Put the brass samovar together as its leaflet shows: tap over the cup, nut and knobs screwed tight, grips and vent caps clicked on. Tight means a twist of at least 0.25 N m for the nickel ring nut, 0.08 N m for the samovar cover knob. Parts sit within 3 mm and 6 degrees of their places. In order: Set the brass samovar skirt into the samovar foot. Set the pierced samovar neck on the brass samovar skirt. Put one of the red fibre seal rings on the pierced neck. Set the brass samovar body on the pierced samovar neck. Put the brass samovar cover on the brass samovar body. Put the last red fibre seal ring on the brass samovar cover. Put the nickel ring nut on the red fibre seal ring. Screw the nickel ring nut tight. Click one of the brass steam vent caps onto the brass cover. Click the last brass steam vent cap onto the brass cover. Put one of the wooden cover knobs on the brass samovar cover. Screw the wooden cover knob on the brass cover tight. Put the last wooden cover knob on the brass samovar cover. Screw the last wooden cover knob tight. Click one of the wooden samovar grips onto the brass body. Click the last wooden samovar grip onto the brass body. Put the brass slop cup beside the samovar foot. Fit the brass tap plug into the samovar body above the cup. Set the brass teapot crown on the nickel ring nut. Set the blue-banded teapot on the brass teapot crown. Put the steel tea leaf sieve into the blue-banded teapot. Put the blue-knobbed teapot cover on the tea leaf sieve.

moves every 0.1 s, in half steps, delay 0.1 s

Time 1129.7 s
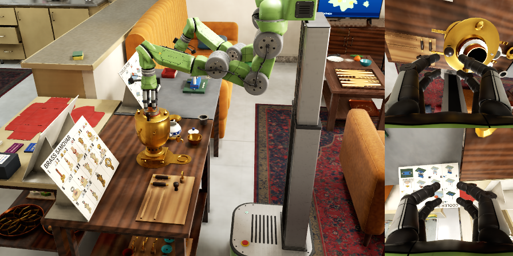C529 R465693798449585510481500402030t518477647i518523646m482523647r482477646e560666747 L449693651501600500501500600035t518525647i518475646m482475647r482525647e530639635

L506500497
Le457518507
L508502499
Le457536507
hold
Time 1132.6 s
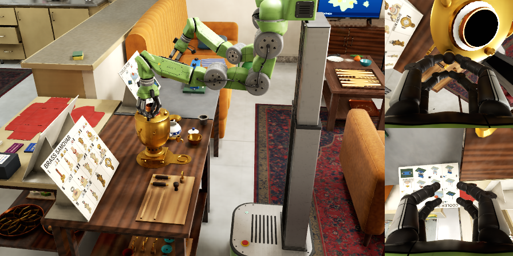C529 R465693798449585510481500402030t518477647i518523646m482523647r482477646e560666747 L446702647500600500593500536019t518517647i518483646m482494643r482507643e527652633

L491500495500612502500
L492500499500612502500
L490500502500612500500
L493500505500612500500
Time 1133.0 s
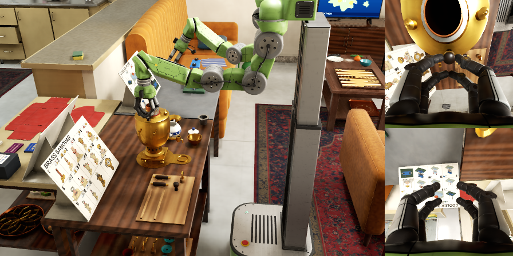C529 R465693798449585510481500402030t518477647i518523646m482523647r482477646e560666747 L443702647500600500589500453019t519517647i518483646m482494643r482507643e523654634

L495500509500612502500
L498500511500612502500
L500500512500612500500
L504500513500612500500
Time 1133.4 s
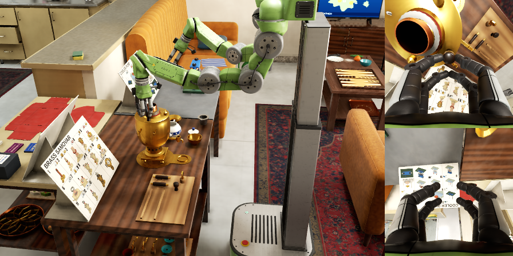C529 R465693798449585510481500402030t518477647i518523646m482523647r482477646e560666747 L440702650499600500524500403019t519517647i518482646m482494643r482507643e521656635

L508498513500604500500t500492497i500510497m500503499r500497499
L508498509500566500500t500497499i500504499m500501500r500499500
Lt500501500i500500499m500499500r500501500
Lt500502500i500499500m500499500r500501500e461514507
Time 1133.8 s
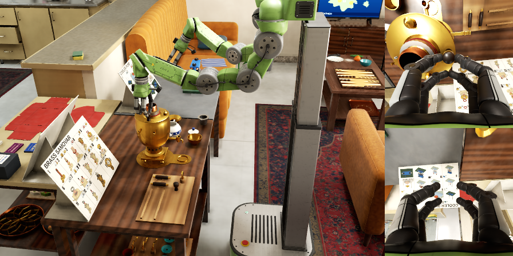C529 R465693798449585510481500402030t518477647i518523646m482523647r482477646e560666747 L440702652499600500473500404021t519518647i518481647m482493643r482507643e520657636

Lt500502500m500498500r500502500
L510500498t500503500i500498500m500497500r500503500
Lt500505500i500495500m500492501r500508501
Lt500503500i500494499m500489502r500510502
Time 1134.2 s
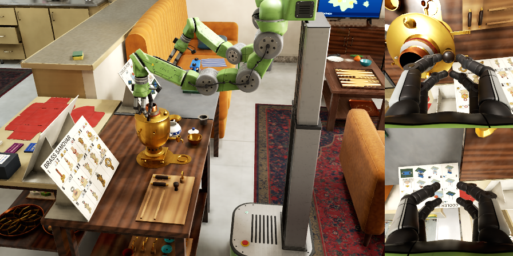C529 R465693798449585510481500402030t518477647i518523646m482523647r482477646e560666747 L440702652499600500474500404026t519521647i518480647m482489643r482511643e520658636

Li500494500m500490503r500510503
Li500493500m500493502r500507502
Lm500495502r500505502
L511496502i500493501m500497501r500503501
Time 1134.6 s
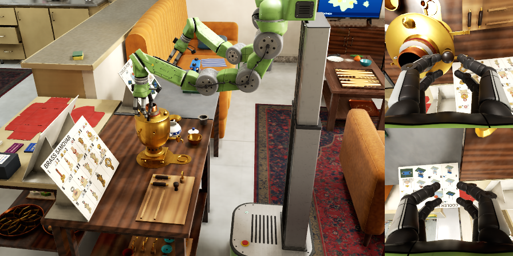C529 R465693797449585510481500402030t518477647i518523646m482523647r482477646e560666747 L440702651499600500474500404029t519523647i518478646m482479646r482521646e520658636

L511492502502492500500i500493501
L509492494502454500500i500493501
L510496486500412500500
L511498482500394500500
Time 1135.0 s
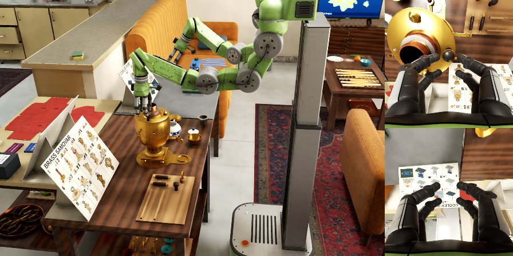C529 R465693798449585510481500402030t518477647i518523646m482523647r482477646e561666747 L440700651499600500507500400035t519523647i518473647m482478647r482522647e520656636

L513500482500390500500i500499500
L517500483500390500500i500504500
L520502485500392500500i500506500
L520502488502392500500
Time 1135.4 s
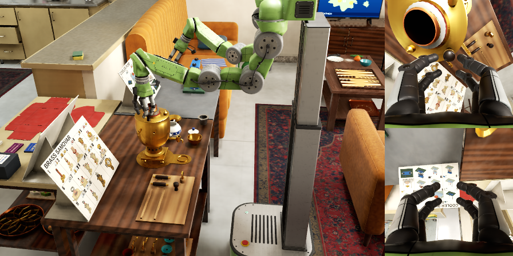C529 R465693798449585510481500402030t518477647i518523646m482523647r482477646e560666747 L442700647499600499578500437033t519523647i518474647m482478647r482522647e523653634

L523502492502392500500
L525502494500390500500
L524502498500390500500
L523502502502392500500
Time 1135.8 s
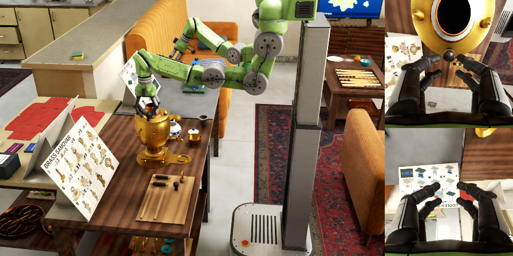C529 R465693798449585510481500402030t518477647i518523646m482523647r482477646e560666747 L445700647499600499599501515030t519523647i518477647m482478647r482522647e527648633

L523504504502392500500
L523504506500390500500
L520502509500390500500
L516502511500392500500
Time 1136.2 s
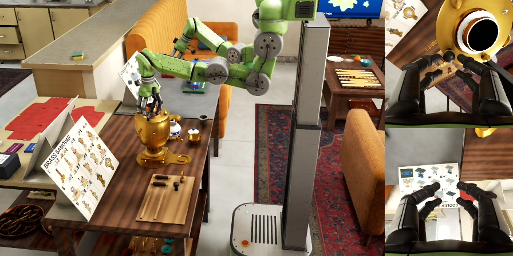C529 R465693798449585510481500402030t518477647i518523646m482523647r482477646e560666747 L448700649500600499556501583030t519523647i518477647m482478647r482522647e530644634

L514504512502400500500t499497500i500503500m500503500r500497500
L511508506502438500500t499495500i500505500m500505500r500495500
L508512501500478500500t500495500i500505500m500505500r500495500
L506510497t500495500i500505500m500505500r500495500
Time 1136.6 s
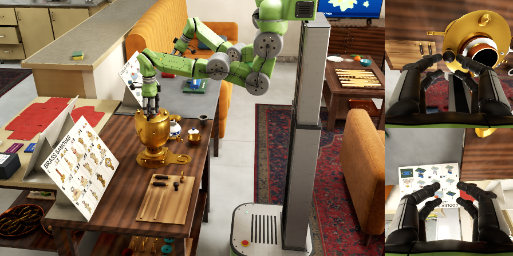C529 R465693798449585510481500402030t518477647i518523646m482523647r482477646e560666747 L449702651501600500511500599022t518519647i518481647m482481647r482519647e531641634

L508508497t500499500i500501500m500501500r500499500
Lt500495498i500507498m500506498r500494498
Lt500491496i500513495m500511495r500490495
Lt500489496i500516494m500513495r500487495
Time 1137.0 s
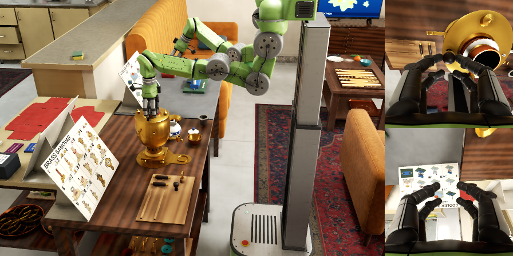C529 R465693798449585510481500402030t518477647i518523646m482523647r482477646e560666747 L449703651500600500511500599020t518517647i518482647m482488645r482512645e531641634

hold
Lt500489496i500516494m500505498
hold
L506498497500506502500
L505500491500544500500
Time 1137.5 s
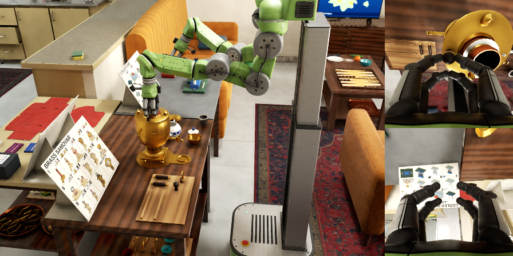C529 R465693798449585510481500402030t518477647i518523646m482523647r482477646e560666747 L449703651500600500512500599019t518517646i518482646m482494643r482507643e531641634

L502500486500586500500
L499500482500606502500
L495502485500610502500
L494500487500610500500
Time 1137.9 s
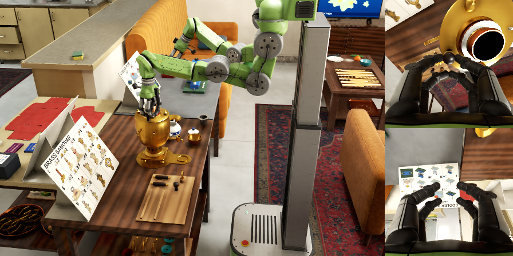C529 R465693798449585510481500402030t518477647i518523646m482523647r482477646e560666747 L448703648500600499568501573019t518517647i518483646m482494643r482507643e529645634

L492500489500610500500
L491500493500608500500
L491500497500608500500
L492500499500608502500
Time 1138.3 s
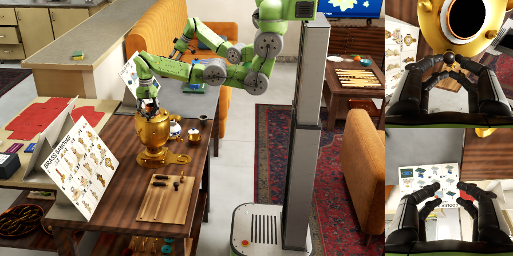C529 R465693798449585510481500402030t518477647i518523646m482523647r482477646e560666747 L445703647500600499600500499019t518518647i518483646m482494643r482507643e526648633

L492500503502610502500
L493500507500608500500
L495500509500608500500
L500500512500608500500
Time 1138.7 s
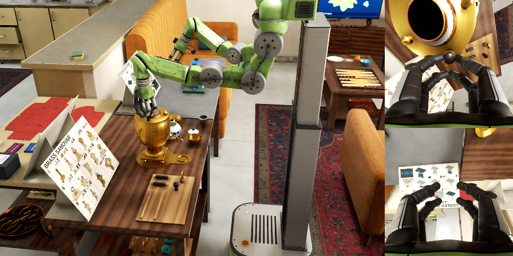C529 R465693798449585510481500402030t518477647i518523646m482523647r482477646e560666747 L441703648500600500567500426019t519518647i518483646m482494643r482507643e522650634

L502500514500608502500
L504498513502608502500
L508498513502602500500t500491497i500511496m500503499r500497499
L510498509500564500500t500497499i500504499m500501500r500499500
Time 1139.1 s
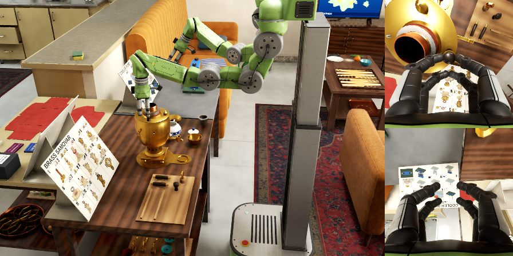C529 R465693798449585510481500402030t518477647i518523646m482523647r482477646e560666747 L440702651499600501492501400019t519517647i518483647m482494643r482507643e521653636

Lt500501500i500500499m500499500r500501500
Lt500502500i500499500m500499500r500501500
Lt500502500m500498500r500502500
Lt500503500i500498500m500497500r500503500
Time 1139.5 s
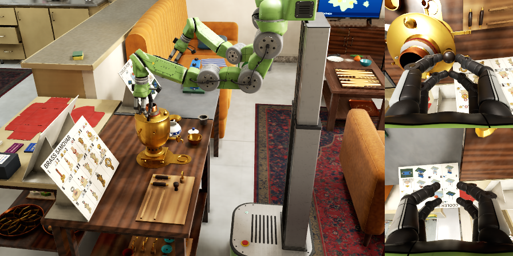C529 R465693798449585510481500402030t518477647i518523646m482523647r482477646e560666747 L440702652499600501474500404022t519519647i518481647m482492643r482508643e521653636

Lt500505500i500495499m500492501r500508501
Lt500503500i500494499m500490502r500510502
Li500493500m500490503r500510503
Li500492500m500492502r500507502
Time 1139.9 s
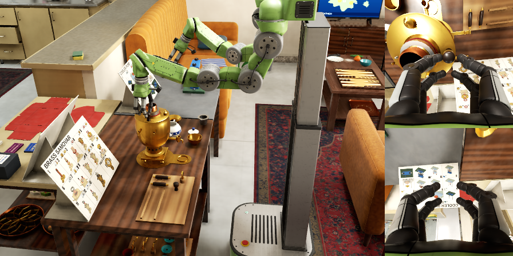C529 R465693798449585510481500402030t518477647i518523646m482523647r482477646e560666747 L440702652499600500474500403028t519523647i518480646m482484644r482516644e521653636

Lr500505502
L510496500500500500500i500492501m500497501r500503501
L510494500500492500500
L509494494500456500500i500493502
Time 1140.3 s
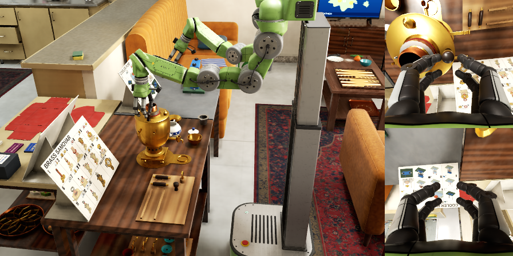C529 R465693798449585510481500402030t518477647i518523646m482523647r482477646e560666747 L440701652499600501474500403032t519523647i518476646m482478646r482522647e521653636

L508498487500416500500
L509500482502396500500i500496501
L513502482502394500500i500498500
L515502483500394500500i500504500
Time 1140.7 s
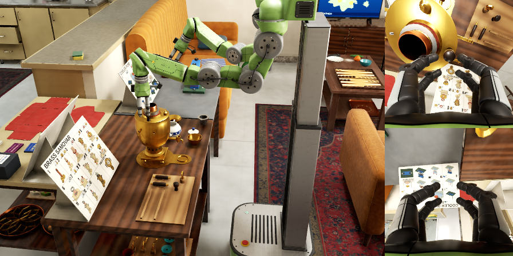C529 R465693798449585510481500402030t518477647i518523646m482523647r482477646e560666747 L440700650499600501535501406036t519523647i518471647m482477647r482522647e522649635

L518502485500394498500i500505500
L520500486500394500500
L523502490500394500500i500503500
L523500494500394500500
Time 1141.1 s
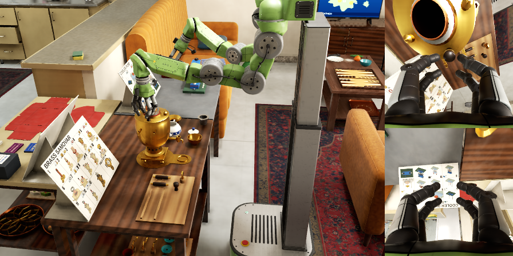C529 R465693798449585510481500402030t518477647i518523646m482523647r482477646e560666747 L443701647499600500592500460032t519523647i518476647m482477647r482522647e525645634

L522498496500394502500
L522498500500394502500
L521498503502402502500t500496500i500504500m500503500r500497500
L514502502500440502500t500494500i500507500m500505500r500495500
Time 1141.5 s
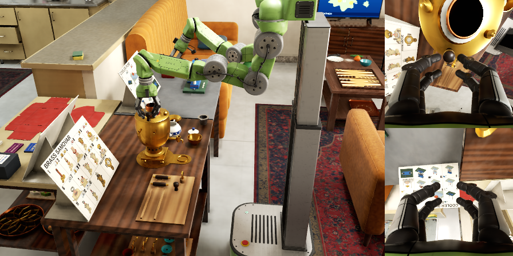C529 R465693798449585510481500402030t518477647i518523646m482523647r482477646e560666747 L447701647500600499593500538030t519523647i518477647m482477647r482522647e529641633

L508506499500478502500t500494500m500505500r500495500
L506506499t500494500i500506499m500505500r500495500
L506504497t500498500i500503499m500501500r500499500
Lt500494498i500509497m500506498r500494498
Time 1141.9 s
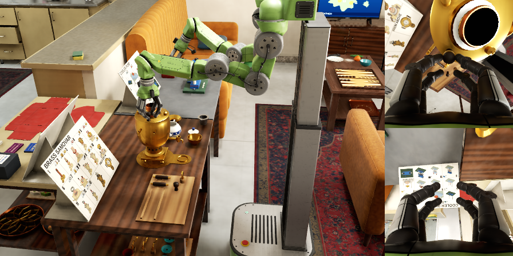C529 R465693798449585510481500402030t518477647i518523646m482523647r482477646e560666747 L447703647500600500584500554021t519518648i518481648m482483647r482517647e529641633

Lt500491496i500515495m500510496r500489496
Lt500488494i500517493m500513494r500487494
Lt500488495m500509496r500491496
Lr500496498
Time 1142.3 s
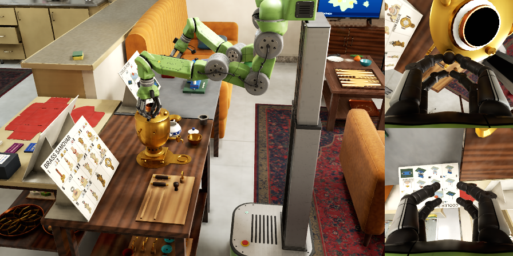C529 R465693798449585510481500402030t518477647i518523646m482523647r482477646e560666747 L447703647500600500584500554019t519518647i518483647m482493642r482506642e529641633

Lt499489496i500516494m500503499
L504494497500508502500
L499498496500544500500
L495500495500584500500
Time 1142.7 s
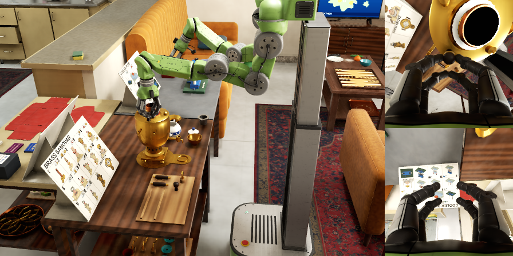C529 R465693798449585510481500402030t518477647i518523646m482523647r482477646e560666747 L446703647501600499591500541019t518518647i518483647m482493642r482506642e528641633

L491498495500602502500
L491498497500606502500
L492498501500606502500
L492498503500606502500
